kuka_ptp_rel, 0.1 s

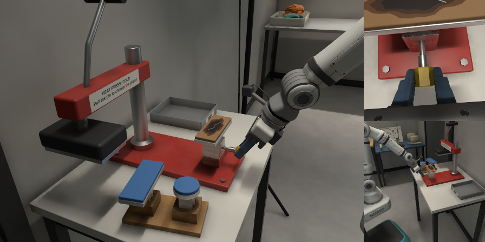R joints 19 3 135 -19 10 24, 484 -161 78, 48 -23 -85, -42 -91 0, 25. Torso joints 350. Camera 615 509 506, 3 -89 -45, -100 -2 -3

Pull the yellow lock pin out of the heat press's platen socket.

PTP_REL {A1 -0.25, A2 -1.50, A3 1.72, A4 -1.18, A5 -0.14, A6 1.39}
GRIP(0.4)
